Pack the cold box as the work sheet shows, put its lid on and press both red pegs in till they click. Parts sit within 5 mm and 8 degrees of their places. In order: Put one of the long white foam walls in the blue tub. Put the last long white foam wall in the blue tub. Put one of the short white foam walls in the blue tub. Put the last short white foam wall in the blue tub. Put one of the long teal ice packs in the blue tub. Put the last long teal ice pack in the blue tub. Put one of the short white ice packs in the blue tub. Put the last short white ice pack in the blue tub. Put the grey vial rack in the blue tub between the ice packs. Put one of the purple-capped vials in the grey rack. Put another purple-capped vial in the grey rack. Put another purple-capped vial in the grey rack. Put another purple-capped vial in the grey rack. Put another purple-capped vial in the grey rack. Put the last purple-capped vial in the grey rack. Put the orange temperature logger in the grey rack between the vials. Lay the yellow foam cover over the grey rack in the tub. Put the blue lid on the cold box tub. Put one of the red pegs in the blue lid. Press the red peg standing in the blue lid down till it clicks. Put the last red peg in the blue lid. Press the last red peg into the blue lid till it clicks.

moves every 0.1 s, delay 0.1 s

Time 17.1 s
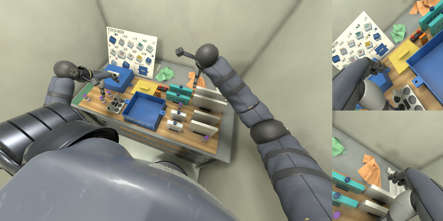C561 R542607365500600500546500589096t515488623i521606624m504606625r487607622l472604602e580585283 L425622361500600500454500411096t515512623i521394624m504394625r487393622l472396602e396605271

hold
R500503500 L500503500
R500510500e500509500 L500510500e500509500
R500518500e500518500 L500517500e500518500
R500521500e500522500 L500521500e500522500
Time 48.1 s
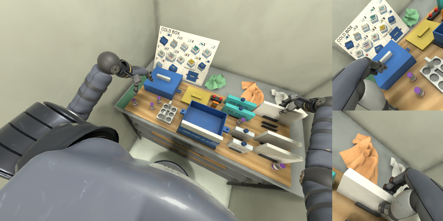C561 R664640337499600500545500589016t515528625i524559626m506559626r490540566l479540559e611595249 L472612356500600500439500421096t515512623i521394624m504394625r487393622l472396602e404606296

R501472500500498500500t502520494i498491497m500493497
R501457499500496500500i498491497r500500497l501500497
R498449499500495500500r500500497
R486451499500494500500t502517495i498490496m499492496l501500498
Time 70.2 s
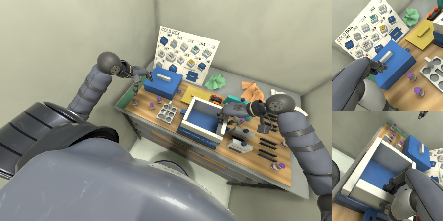C561 R572631314504600493415507553013t515530625i525556627m506558625r490543556l478542551e616596233 L472612356500600500439500421096t515512623i521394624m504394625r487393622l472396602e404606296

R501509498
R501503499
hold
hold
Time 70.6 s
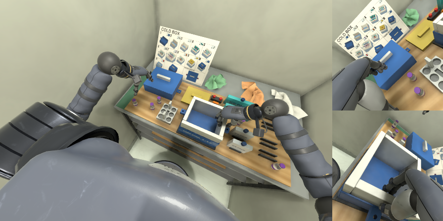C561 R573636313504600493415507552013t515530625i525556626m506558625r490543556l478542551e616598232 L472612356500600500439500421096t515512623i521394624m504394625r487393622l472396602e404606296

Rt503516496i497490497m500495498
R500499500t501505499i499497499m500498499
Rt500499500i500501500m500501500
R500497501t500498500i500502500m500502500
R500485501t500497500i500503500m500503500
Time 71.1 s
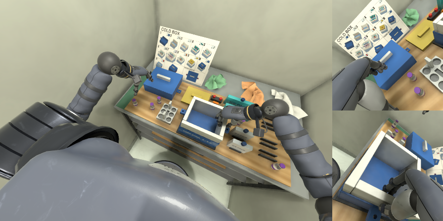C561 R573636313504600493415507553015t514528625i525557627m506559625r490543556l478542551e616597232 L472612356500600500439500421096t515512623i521394624m504394625r487393622l472396602e404606296

R501473502t501497500i500504500m500504500
R513471511499499501500t501490499i499515499m500512500r500498503l500498504
R528476521499498503500t501488499i499515499m500516500r501497504l500499503
R538488529498497504500t500492500i499515499r500498506l501498506
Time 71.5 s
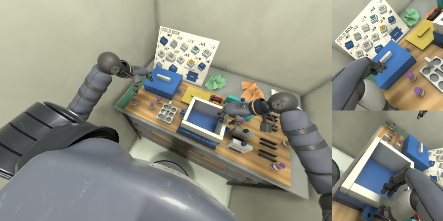C560 R575627315504600493415507552026t515523625i524563627m506565625r490542557l478541551e617594235 L473612356500600500439500421096t515512623i521394624m504394625r487393622l472396602e404606296

R542499532498497503500t500497500
R543505533499498503500i500503500l500500503
R542509533499498503500r500500502l500500502
R538513530499498502500r500500502
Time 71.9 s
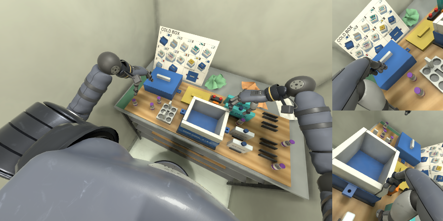C561 R593625328498600490413503549048t515515624i524578626m506578625r490540563l478539557e616589247 L472612356500600500439500421096t515512623i521394624m504394625r487393622l472396602e404606296

R534517526499498502500r500500502
R526521520499498502500r500500502l501500501
R516524512499499501500
R507520506499499500500
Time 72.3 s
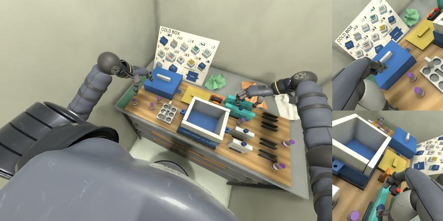C561 R607632340493599488411500546047t515515624i524577626m506578625r490540565l478539559e610582263 L472612356500600500439500421096t515512623i521394624m504394625r487393622l472396602e404606296

R502509502
hold
hold
hold
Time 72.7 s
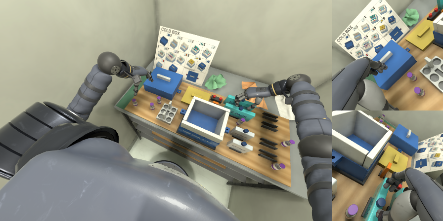C561 R609637341493599487411500545047t515515624i524577626m506578625r490540566l479539559e607580268 L472612356500600500439500421096t515512623i521394624m504394625r487393622l472396602e404606296

Rt500499500i500502500m500499500
Rt500493501i498510501m499488495
Rt500483501i495519501m499471477
Rt500477499i494520499m500469458
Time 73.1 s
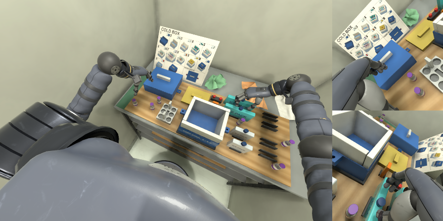C561 R609637341493599487411500545049t515514625i523581626m506574624r490540566l479539559e607580268 L472612356500600500439500421096t515512623i521394624m504394625r487393622l472396602e404606296

Rt500480498i494517497m500480461
Ri498510497
Ri498505498m501499490
Rm501500495
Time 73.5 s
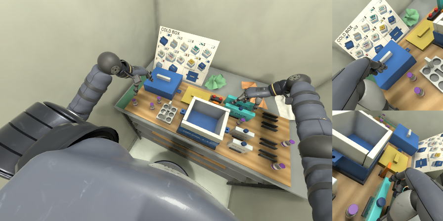C561 R609637341493599487411500545070t515489623i516605624m506543580r490540566l479539559e607580268 L472612356500600500439500421096t515512623i521394624m504394625r487393622l472396602e404606296

hold
Rt500509501i499495500
R500501500t500516501i499489500
R500503500
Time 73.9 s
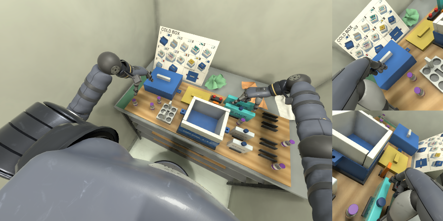C561 R609637341493599487411500545066t515490624i515599626m506543575r490540566l479539559e607580268 L472612356500600500439500421096t515512623i521394624m504394625r487393622l472396602e404606296

R500503501t500512500i500495499
R501504501t500513500i500492499
R501504500t500507500i500489500
R500504499t500505500i500489500
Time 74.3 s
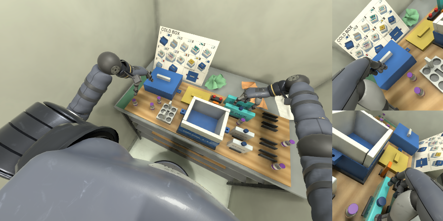C561 R609638342493599487411500545042t515509624i515588626m506543575r490540566l479539559e606580269 L472612356500600500439500421096t515512623i521394624m504394625r487393622l472396602e404606296

R499504499t500503500i500495500
R500504499i500498500
R500504500t500503500i500499500
R500504500t501503500i501494500m500500499
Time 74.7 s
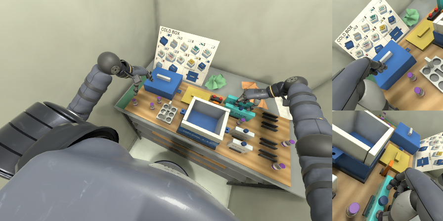C561 R610640341493599487411500545031t515515624i515578625m506543575r490540566l479539559e605581269 L472612356500600500439500421096t515512623i521394624m504394625r487393622l472396602e404606296

R500503500t501500500i500499500
R499502500t500501500i500501500
Rt499500500
R500500500
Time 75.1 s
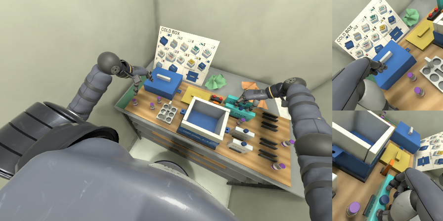C561 R609642341493599487411500545029t515516624i515576626m507543574r490540566l479539559e605581270 L472612356500600500439500421096t515512623i521394624m504394625r487393622l472396602e404606296

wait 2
R500501499t500505500i500495500
R500502498
Rt500505500i500494500
Rt500504500i500494500
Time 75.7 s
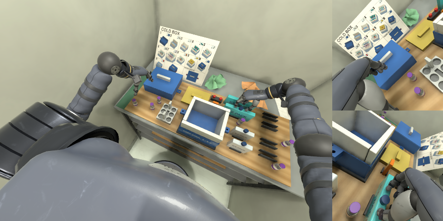C561 R609642341493599487411500545024t515519624i515574626m507543574r490540566l479539559e605581269 L472612356500600500439500421096t515512623i521394624m504394625r487393622l472396602e404606296

Rt500504500i500494500
Rt500504500i500494500
Rt500504500i500494500
R501500500t500505500i500494500
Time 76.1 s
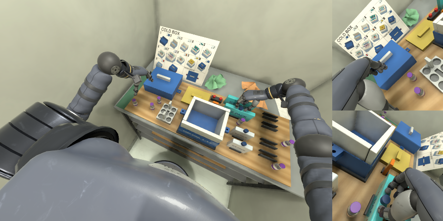C561 R609642341493599487411500545015t515525624i515566626m507543574r490540566l479539559e605581269 L472612356500600500439500421096t515512623i521394624m504394625r487393622l472396602e404606296

Rt500505500i500494500
Rt500505500i501494500
Rt500505500i500499500
Rt500504499i501494498
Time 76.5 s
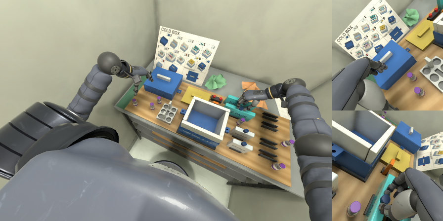C561 R610642341493599487411500545009t515529625i515562626m507543574r490540566l479539559e605581270 L472612356500600500439500421096t515512623i521394624m504394625r487393622l472396602e404606296

Rt501512496i502486495m500500498r500500498l500500499
Rt502519494i504478492m500500497r500500497l500500497
R500493500t502521493i504477491m500500497
R500480500500501500500t502521493m500500497r500500497l501501497
R500466500500503500500m500500497r500500497
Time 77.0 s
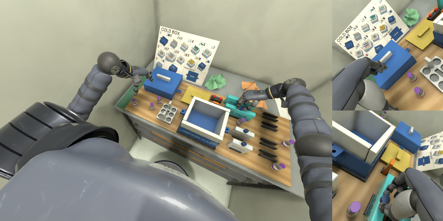C561 R610641341494599487411500545006t515530624i516559626m507543571r490540563l479539557e605581269 L472612356500600500439500421096t515512623i521394624m504394625r487393622l472396602e404606296

R501455499500506500500t503522492m500500497l501501498
R497449497500509500500m500500497r500500497l500500498
R492449495500511500500e519496479
R483455493500511500500m500500497r500501497l500500498e517498478
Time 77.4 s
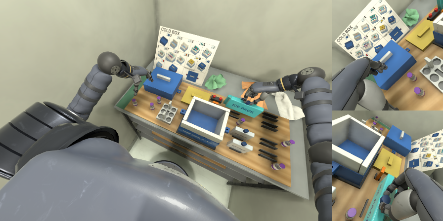C561 R609624341493599488415500553006t515530624i516559626m507544568r490540560l479540554e612580262 L472612356500600500439500421096t515512623i521394624m504394625r487393622l472396602e404606296

R472461491500511501500
R462471488500512501500m500500497r500501498l500501498
R457482485500511500500
R454490484500510500500
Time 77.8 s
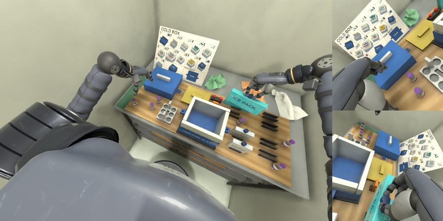C561 R598607337491599489426500567006t515531624i516560626m507544565r490541557l479541552e618581253 L472612356500600500439500421096t515512623i521394624m504394625r487393622l472396602e404606296

R452493484500510501500m500501499r500502499l500501499
R452496484500509501500
R453498483500509501500
R453499483500509501500
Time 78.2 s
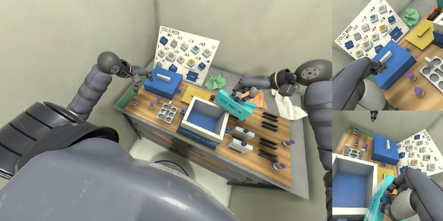C561 R577604330490599491436500577007t515531624i516560626m507544563r490543556l478542551e618586247 L472612356500600500439500421096t515512623i521394624m504394625r487393622l472396602e404606296

R453499484500509500500
R458501487500508500500
R468505490499507501500
R481505494499505501500
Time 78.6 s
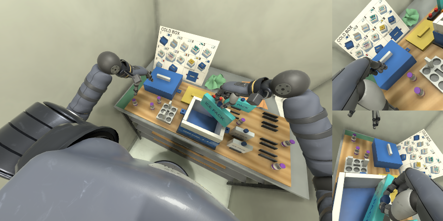C561 R557604323488599493447500585007t515531624i516559626m507545563r490543556l478542551e615591247 L472612356500600500439500421096t515512623i521394624m504394625r487393622l472396602e404606296

R493502497
R499500499
hold
hold
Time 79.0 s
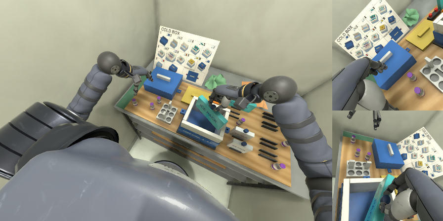C561 R552606322487599493451500587007t515531624i516559626m507545563r490543556l478542551e613593247 L472612356500600500439500421096t515512623i521394624m504394625r487393622l472396602e404606296

R498511498501501500500
R496522496502500500500
R496518492501493500500
R496507491501487500500
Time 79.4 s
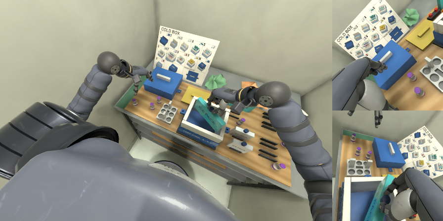C561 R551611321487599494451499587007t515531624i516560626m507545563r490543556l478542551e613596244 L472612356500600500439500421096t515512623i521394624m504394625r487393622l472396602e404606296

R496503491500484500500
R495503490500483500500
R496502490500483500500t504521493
R496502491500484500500
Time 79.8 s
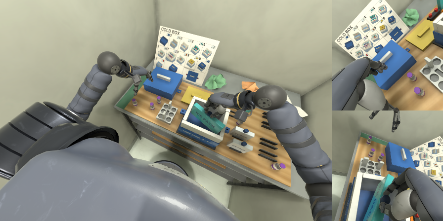C561 R549614316489599492430499572007t515531624i516559626m507545563r490543556l478542551e614595243 L472612356500600500439500421096t515512623i521394624m504394625r487393622l472396602e404606296

R496503490500484500500
R495505490499484501500
R495512493498488501500
R496521495498493501500
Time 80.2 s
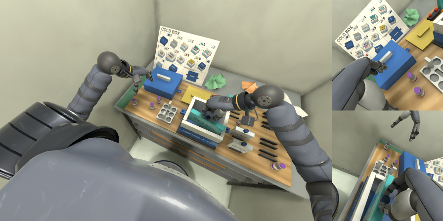C561 R548616313491599489417498555007t516530624i516559626m507545563r490543556l478542551e613595244 L472612356500600500439500421096t515512623i521394624m504394625r487393622l472396602e404606296

R498526496497497501500
R500527497497499502500
R500527498497500502500
R500527498497500501500
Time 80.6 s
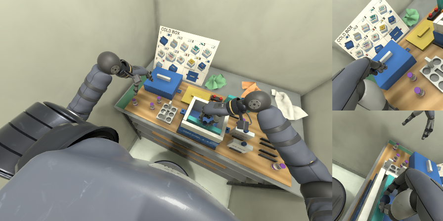C561 R547628311489598484413499549007t516530624i516559626m507545563r490543556l478542551e611600241 L472612356500600500439500421096t515512623i521394624m504394625r487393622l472396602e404606296

R499522498
R499516498
R500508499
hold
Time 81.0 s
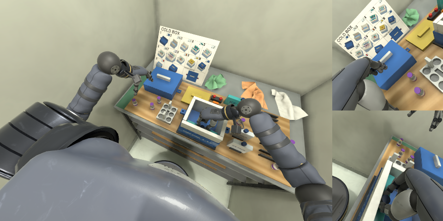C561 R546637310489598482413499549007t515530624i516559626m507545563r490543556l478542551e609602239 L472612356500600500439500421096t515512623i521394624m504394625r487393622l472396602e404606296

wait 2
Rt502511497i502489497
R499499500t500501500i500500501
R499498500t500499500i500501500
R500496500t500497500i499502499
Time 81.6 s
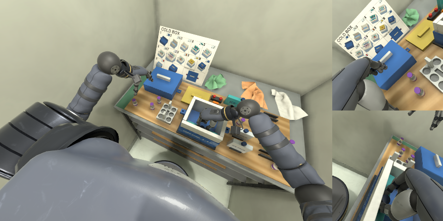C561 R546637310489598482413499549009t515529625i516561627m507545563r490543556l478542551e609602240 L472612356500600500439500421096t515512623i521394624m504394625r487393622l472396602e404606296

R500484500t500497500i499503499
R502472502501500500500t500493499i499509499m500500502r500499502l500499501
R516471510505500497500t500487500i500516500m500497504r500497503l501498505
R530476519508499495500t500490500i500513500m500499507r500498506l500499504
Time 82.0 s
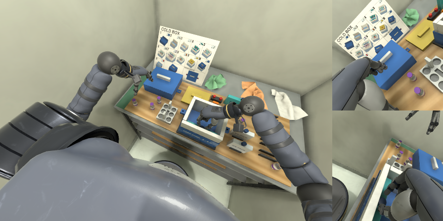C561 R547629311489598484413499549017t515524624i515567625m507544564r490542557l478541551e612598241 L472612356500600500439500421096t515512623i521394624m504394625r487393622l472396602e404606296

R540486525509499495500m499500506r500499504l500500504
R544495528509499495500t500499500m499501506l500499504
R546500529508499495500m500500504r500500502
R546501530508499495500m500500503l501499503
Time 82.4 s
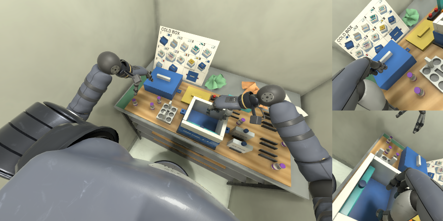C561 R565624323497600497412499548030t515516624i515578625m506543572r490540562l478540557e615593243 L472612356500600500439500421096t515512623i521394624m504394625r487393622l472396602e404606296

R546501530508500495500r500500502
R545502529508500495500r500500502
R544503529509499495500r500500502l500500501
R543503529509499495500r500500502
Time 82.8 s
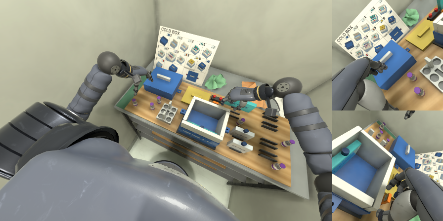C561 R584625334503600507412500547030t515516624i515578625m506543574r490540564l479539559e616590246 L472612356500600500439500421096t515512623i521394624m504394625r487393622l472396602e404606296

R543503528509499495500
R544506527509499495500
R543511527509500495500
R539517525510500495500
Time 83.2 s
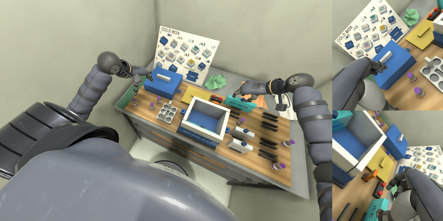C561 R603626347510597520411499546030t515516624i515578625m506543574r490540566l479539560e615587252 L472612356500600500439500421096t515512623i521394624m504394625r487393622l472396602e404606296

R528523518509499495500
R515525510507499496500
R505516504504500497500
R501505500
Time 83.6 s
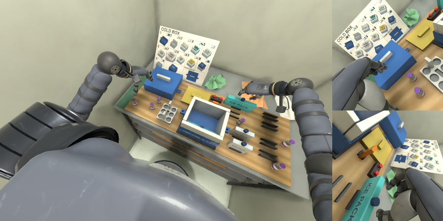C561 R616636356516593533411499545030t515516624i515578625m506543574r490540566l479539560e611588257 L472612356500600500439500421096t515512623i521394624m504394625r487393622l472396602e404606296

hold
hold
R501507500t500504500i500496500
R501514500t500505500i500495500
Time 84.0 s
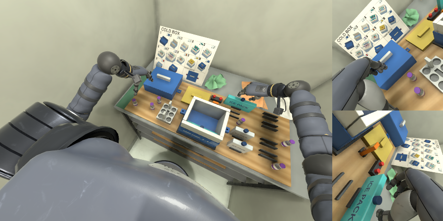C561 R617637356517593533411500545030t515516624i515578625m506543574r490540566l479539560e611588257 L472612356500600500439500421096t515512623i521394624m504394625r487393622l472396602e404606296

R500513500t500505500i500495500
R500508500t500504500i500495500
R500504500t500504500i500495500
Rt500504500i500495500
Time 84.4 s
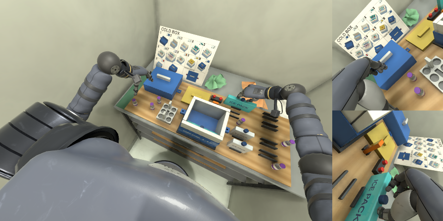C561 R617642356517593533411500545022t515521624i515572626m506543574r490540566l479539560e610589257 L472612356500600500439500421096t515512623i521394624m504394625r487393622l472396602e404606296

R500501499t500505500i500494500
Rt500505500i500494500
Rt500505500i500494500
Rt500505500i500493500
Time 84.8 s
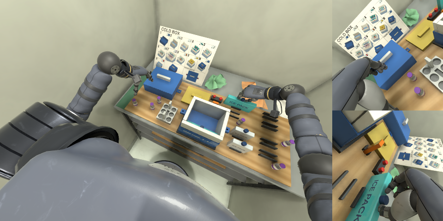C561 R617642356517593533411500545014t515526625i515567626m506543574r490540566l479539560e610589257 L472612356500600500439500421096t515512623i521394624m504394625r487393622l472396602e404606296

Rt500505500i501493500
Rt500499500i501492500
R500499500i501491499
R500488500500501500500t500507498i501492497
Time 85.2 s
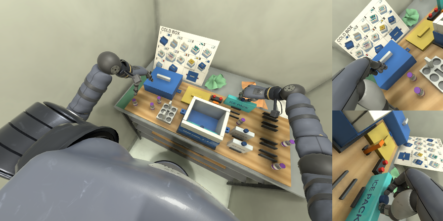C561 R617642356517593533411500545009t515529625i515562627m506543574r490540566l479539560e610589258 L472612356500600500439500421096t515512623i521394624m504394625r487393622l472396602e404606296

R500474500500502500500t501517495i502488495m500500498r500500498l500500498e510491495
R496459500500505500500t502525492i503484493m500500497r500500497l501500497e514488491
R491452497500508500500t501514495i502488495m500500497
R482452493500510500500t501510496i502489495m500500497r500500497l501501497
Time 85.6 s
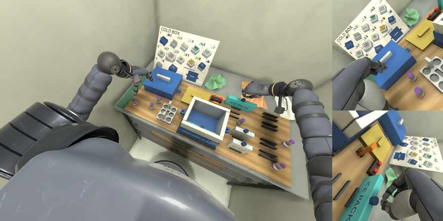C561 R616632356518593532413500549000t516540622i517550623m506543572r491540564l479539558e613587255 L472612356500600500439500421096t515512623i521394624m504394625r487393622l472396602e404606296

R473457489500511500500t499496503i499503503m500500503r499500503l500500502
R465467483500511500500t500497503
R459475478500511501500t500499502i500501502
R455482476500510501500t500504501i500498500r500500501
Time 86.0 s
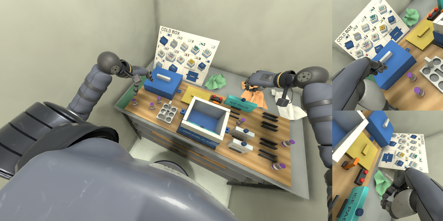C561 R605613351524593529422500562000t515537624i516553626m506543573r490540565l479539558e619585247 L472612356500600500439500421096t515512623i521394624m504394625r487393622l472396602e404606296

R453487477499509501500t500505500
R452490479499509501500t500505500
R452490479500509500500t501509497i502490497m500500499r500500499
R452491477500509500500t502516494i503482493m500500497r500500497l500500497
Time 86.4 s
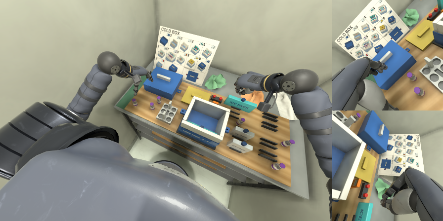C561 R585606341527593526432500573000t515540625i516552626m506544574r490540566l479539559e619587244 L472612356500600500439500421096t515512623i521394624m504394625r487393622l472396602e404606296

R453491476500509501500t503520491i504478490
R454493477499509501500t502517493i502482492m500500497r500500497l501500497
R456497478499510500500t501512495i500488495m500500497r500500497l501501498
R466505483500509500500t503522491i503479490m500500497l501501498
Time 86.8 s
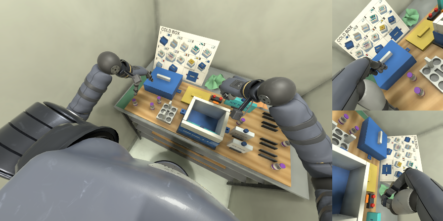C561 R564603331530593522442500582000t514541624i518550625m506544571r490540563l479539556e614591249 L472612356500600500439500421096t515512623i521394624m504394625r487393622l472396602e404606296

R477512489500507500500t504522491m500500497r500500497l500500498
R488510495m500500497r500501497l500500498
Rm500500497l500500498
Rm500500497r500501498l500501498
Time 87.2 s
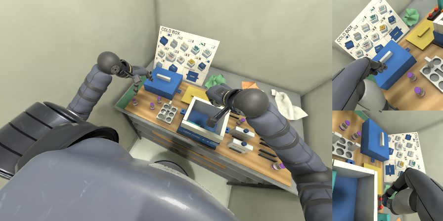C561 R553606325532593519451500587000t513542624i517550625m506544567r490540559l479540553e608596253 L473612356500600500439500421096t515512623i521394624m504394625r487393622l472396602e404606296

Rm500500497r500501498
R502501501t504520491i504479490
R513506505500497500500t504510496i502490496m500500501r500500501l500500501
R525512511500493500500t502489500i499511500m500500506r500498503l500499503
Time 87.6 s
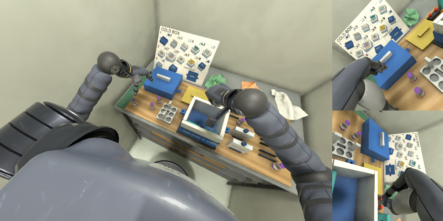C561 R554607326532593519450500587000t513542624i517550625m506544563r490541557l478541552e609595251 L473612356500600500439500421096t515512623i521394624m504394625r487393622l472396602e404606296

R537518517500490500500t502477501i498524501m500498508r500499506l501497505
R545523521500488500500t501476501i498526500m500499507l501499506
R548524523500488500500m500500502r500500504
R547523523500488501500m500501502
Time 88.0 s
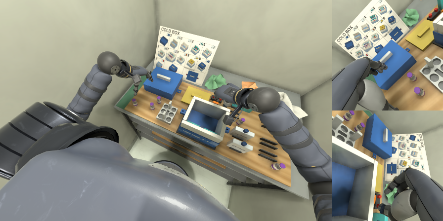C561 R571615334529593523437501578023t515520625i516573626m506542572r490540563l479539558e617592242 L472612356500600500439500421096t515512623i521394624m504394625r487393622l472396602e404606296

R547521523501487501500m500501502r500500502l500500501
R547521523501487500500r500500502
R547522523501488500500
R547522523500488500500
